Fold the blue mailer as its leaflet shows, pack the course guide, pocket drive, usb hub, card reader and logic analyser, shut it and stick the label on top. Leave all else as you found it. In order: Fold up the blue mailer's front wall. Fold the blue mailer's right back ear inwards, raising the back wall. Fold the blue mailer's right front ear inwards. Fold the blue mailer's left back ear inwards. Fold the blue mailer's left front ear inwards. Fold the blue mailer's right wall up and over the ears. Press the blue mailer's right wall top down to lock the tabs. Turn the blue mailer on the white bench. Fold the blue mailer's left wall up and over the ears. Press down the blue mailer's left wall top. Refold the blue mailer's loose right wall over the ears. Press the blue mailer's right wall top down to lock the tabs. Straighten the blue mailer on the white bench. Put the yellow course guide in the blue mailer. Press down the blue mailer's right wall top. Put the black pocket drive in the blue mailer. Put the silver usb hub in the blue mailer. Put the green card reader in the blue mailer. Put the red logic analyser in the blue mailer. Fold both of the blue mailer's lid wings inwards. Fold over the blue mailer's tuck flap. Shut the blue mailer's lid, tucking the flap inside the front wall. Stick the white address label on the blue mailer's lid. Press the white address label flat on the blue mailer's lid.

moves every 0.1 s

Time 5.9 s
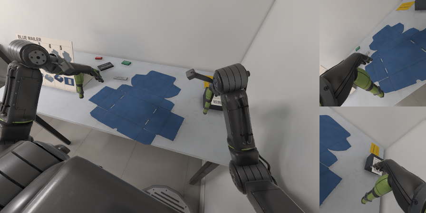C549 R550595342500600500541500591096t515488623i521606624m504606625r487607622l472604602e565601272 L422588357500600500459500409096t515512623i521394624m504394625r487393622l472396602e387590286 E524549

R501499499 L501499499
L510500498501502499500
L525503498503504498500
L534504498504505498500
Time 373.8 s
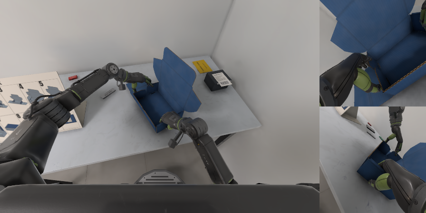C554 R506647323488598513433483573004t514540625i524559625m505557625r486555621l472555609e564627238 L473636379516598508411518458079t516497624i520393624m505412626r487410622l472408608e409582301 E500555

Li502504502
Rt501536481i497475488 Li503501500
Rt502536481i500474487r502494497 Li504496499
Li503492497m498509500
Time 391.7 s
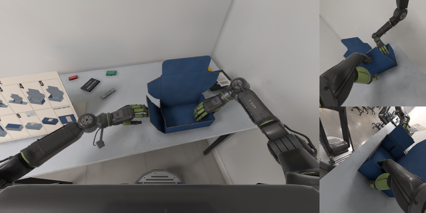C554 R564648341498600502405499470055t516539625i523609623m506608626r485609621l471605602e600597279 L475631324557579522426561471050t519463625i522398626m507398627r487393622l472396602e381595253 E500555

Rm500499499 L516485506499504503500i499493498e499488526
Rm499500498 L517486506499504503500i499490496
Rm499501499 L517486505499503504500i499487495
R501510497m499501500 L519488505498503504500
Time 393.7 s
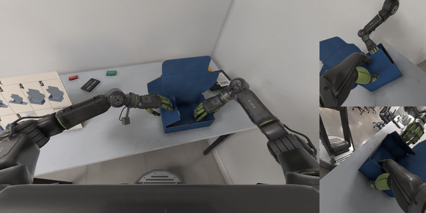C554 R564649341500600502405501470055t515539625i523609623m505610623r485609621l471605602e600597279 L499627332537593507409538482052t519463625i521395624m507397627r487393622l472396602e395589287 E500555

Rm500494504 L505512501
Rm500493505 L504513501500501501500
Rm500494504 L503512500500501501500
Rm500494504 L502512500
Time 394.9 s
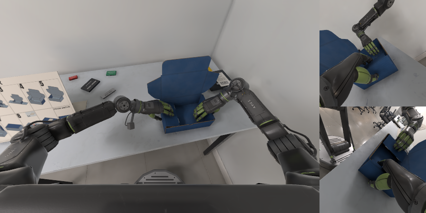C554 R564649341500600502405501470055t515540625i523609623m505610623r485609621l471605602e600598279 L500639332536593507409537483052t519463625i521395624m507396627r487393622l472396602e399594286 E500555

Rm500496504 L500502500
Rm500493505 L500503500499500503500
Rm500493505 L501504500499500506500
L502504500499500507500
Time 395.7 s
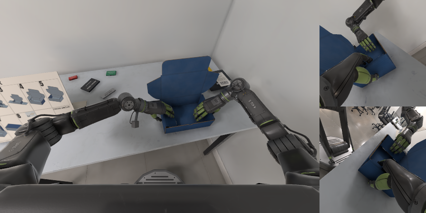C554 R564648341498600501405499470055t515539625i523609623m505609625r485609621l471605602e600598279 L501642332523597504404524482053t519463625i521395624m507396627r487393622l472396602e402592290 E500555

Rm499498498 L501503500499500506500
hold
hold
Rm500497502
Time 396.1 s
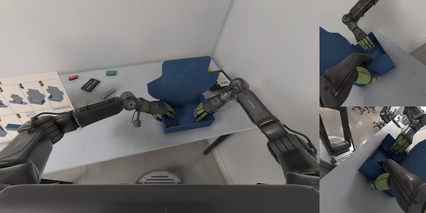C554 R564649341501600502405501470055t515540625i523609623m505610622r485609621l471605602e600597279 L501642332520598504404520482053t519463625i521395624m507396627r487393622l472396602e403591292 E500555

Rm500495504
Rm501493505 Li500501500m497506499r500504500l500506503
Li501506502m497512501r500514503l498511505
Rm501493505 Li501515504r498515503l496512505
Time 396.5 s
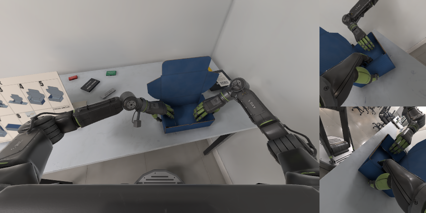C554 R564648341499600502405499470055t516539625i523609623m505610625r485609621l471605602e600598279 L501642332520598503404520482048t519463625i522399626m505400627r487402624l471407608e403591292 E500555

Li503515503r496515502l496505502
Rm500493504 L498500501i502515503m499506500r495516501
Rm499494502 Li502516502m499504500r496516500
Rm498494501 Li501516501r497516499
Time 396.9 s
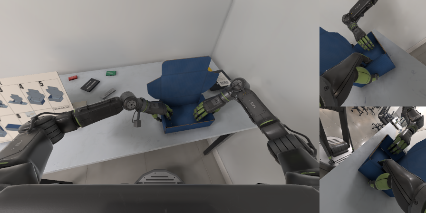C554 R564648341498600501405498470055t516539625i523609623m505609626r485609621l471605602e600598278 L501643332519598503404520482035t519463625i525417629m503409628r481418625l469413610e403591292 E500555

Rm498495499 Li500516500r500515498
Rm498496499 Li499512500r504514498
Rm499496499 Lr506513497
Lr506513497
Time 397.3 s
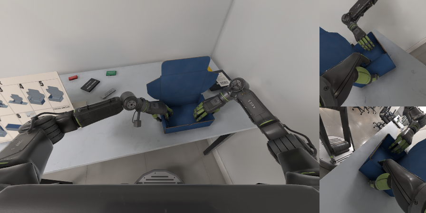C554 R564649340500600502405501470055t515540625i523609623m504611623r485609621l471605602e600597279 L501643332519598503404519482030t519464625i524428630m503409628r485430624l469413610e403591292 E500555

Rm501494502 Lt500499499r505513496
Rm502493504 Lt498498498i500503499r504514496
Rm503493505 Lt497497498i500506499
Rm503493505 L499501500t496494497i500508499r501512496
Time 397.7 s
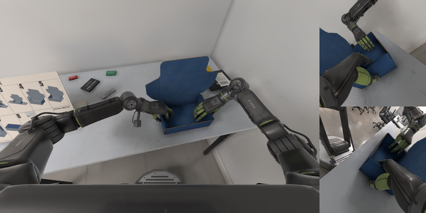C554 R564648341500600502405500470056t516539625i523609623m505612624r485609621l471605602e600597278 L501643332519598503403519483031t520467625i525432629m503409628r489435623l469412610e403591292 E500555

Rm503492505 L498503500t495488496i499509499
Rm503490504 L498505500t495482494
Rm502488503 L498506500
Rm502487502
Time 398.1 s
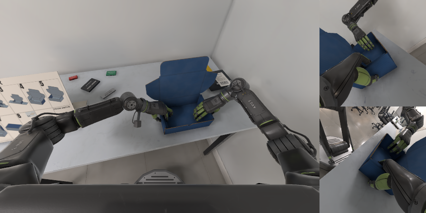C554 R564648341498600502404499471056t516539625i523609623m506610626r485609621l471605602e600598279 L501643333520598504404520483029t518466624i525432629m503409628r489434622l469412610e404592292 E500555

Rm501489501 Lt493491499
Rm501490500 Lt493485497
Rm500491500 Lt493480495
Lt494476491i497493500m501507498r499508499l501495498
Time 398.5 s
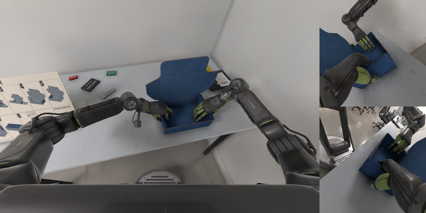C554 R564649341500600502405500470055t515539625i523609623m505610623r485609621l471605602e600598279 L501643333520598504404520483029t516465626i524432629m503410628r488434622l469412610e404592292 E500555

Rm500490502 Lt492478492i497500500m501515499r498510499l499497499
Rm501491503 Lt490482493m499510501
Rm501492505 Lt491485493i499503499m499508501r501513497
Rm502493505 Lt491489494i499501499m499509500
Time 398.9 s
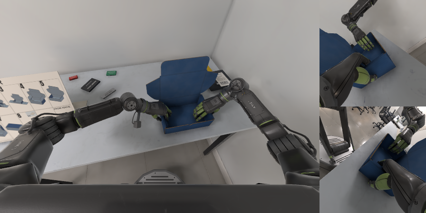C554 R564648341499600502405500470055t515539625i523609623m504609625r485609621l471605602e600598279 L501643332520598504404520483022t513463625i521429629m503424628r485432624l468411610e404592292 E500555

Lt491491495i499499500m500510500
Rm503495504 Lt492490494i499499500m501510499r502513497
Rm503495503 Lt494487494i498499500m501510499r502512497
Rm503496501
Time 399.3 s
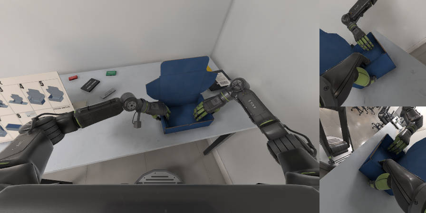C554 R564648341498600502404499471055t515539625i523609623m505610626r485609621l471605602e600598279 L501643332520598504404520483020t510465624i519428629m503432628r485434623l468411609e403592292 E500555

Rm502496499 Lt496494499m500511497
Rm502497498 Lt497489498
Lt499482496
Rm501495500 Lt501476493m501510497
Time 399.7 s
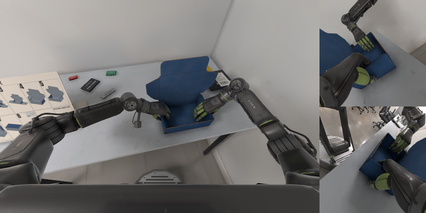C554 R564649341500600502404501471055t515540625i523609623m506611623r485609621l471605602e600598279 L501643332520598504404520483020t509466625i519428629m503433628r486434623l468411609e404592292 E500555

Rm501494502 L497505502499499502500t502473491l500499500
Rm501494503 L498505502499499504500t502475491
Rm500493505 L500505502498499507500t501477492l500501500
Rm500493505 L500505502497498508500t500480493
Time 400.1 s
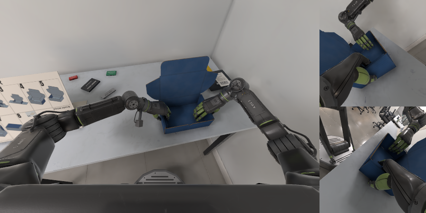C554 R564648341500600502405500470055t515539625i523609623m505610624r485609621l471605602e600598279 L501643333514599503402514483020t510465625i519428629m503432628r486434623l468411609e405591294 E500555

Rm500493505 L500505502497498508500t500482493l501503501
Lt499484494l502505501
Rm500494503
Rm500494502
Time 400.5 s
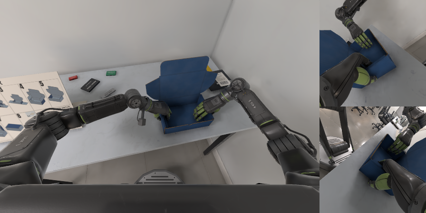C554 R564648341498600502405499470055t515539625i523609623m505610626r485609621l471605602e600598279 L502643333509600502402509482021t510467625i519428629m504434628r486435623l470417610e407590296 E500555

Rm500494500
Rm501495499 Lt499491497i503494499m500507497r502507499l500502500
Rm501495499 Lt500487495i502517497m501514496r502513497
Lt501485495l501503500
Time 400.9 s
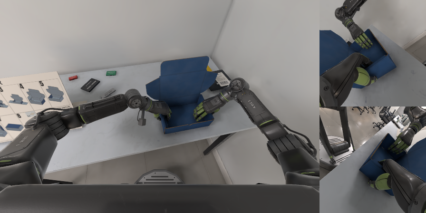C554 R564649341500600502405501470055t515539625i523609623m505610623r485609621l471605602e600598279 L502643333509600502402510482019t510468625i521434628m504435627r487437623l470419611e407590296 E500555

Rm502494501 Lt502482494i500516497r501512497l501503500
Rm502493503 Lt503475493i499517495
Rm502492505 Lt504470490i499517494l501503499
Rm501493505 Lt505468490
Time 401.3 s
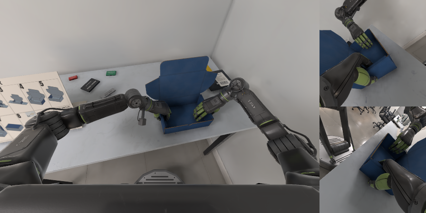C554 R564648341500600502405500470055t516539625i523609623m506610624r485609621l471605602e600598279 L502643333509600502402509482016t511469626i521438627m504438627r487439622l472423610e407590296 E500555

Rm500493505 Li500517494l501503499
hold
Rm499493503 L497505500499499501500
Rm498494502
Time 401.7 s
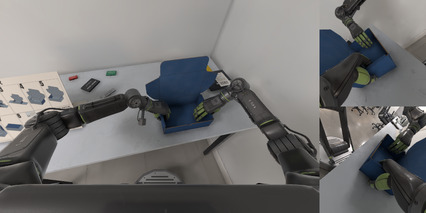C554 R564648341498600502405499470055t516539625i523609623m505609626r485609621l471605602e600598279 L501643333508600502402509481010t512466626i524441626m504440626r487441622l472425609e407590296 E500555

Rm498495501
Rm498495500
Rm498496499
Rm499497499
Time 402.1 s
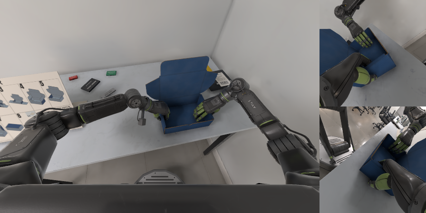C554 R564649341499600501405500470055t515539625i523609623m504609624r485609621l471605602e600598279 L501643333508600502402508481006t512464625i523443626m504442626r487443621l472425609e407590296 E500555

Lt500497498i498511496m500506498r501506498l500501500
Rm500498502 Lt500498497m500508497r501508497
Rm501498503 Lt501497496m500509496r501509497
Rm502494504 Lt502491495m500508496r501508497
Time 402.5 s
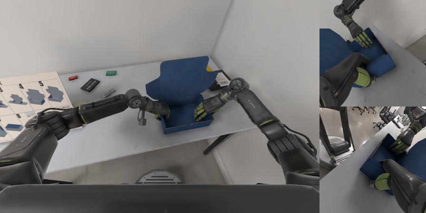C554 R564649341500600502405500470054t516541624i523609623m505611623r485609621l471605602e600597279 L501644333508600501402508481005t512467624i523447625m504447624r487447620l472426609e407590295 E500555

R499505497m502493505 Lt504486496m501508497r501508497
R497489495500500499500 Lt505481496i498508497m501509496r501508497
R495472494500501501500m501493504
R493459495500502504500m499500500r501500500
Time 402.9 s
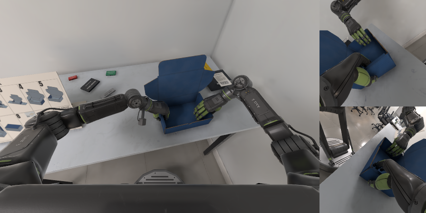C554 R562641339497600501404498471052t516539625i523609623m506603628r485609621l471605602e602597277 L501644332508600501402508481004t513467625i522447625m505448624r487449620l472426609e407590295 E500555

R493457494499505506500i499500500m498505498r501501500 Li499509496m500509495
R494457492497509508500m498506497e507497494 Lm500511495
R492462490496511509500
R487474490497513509500 Lm500509496r501504498
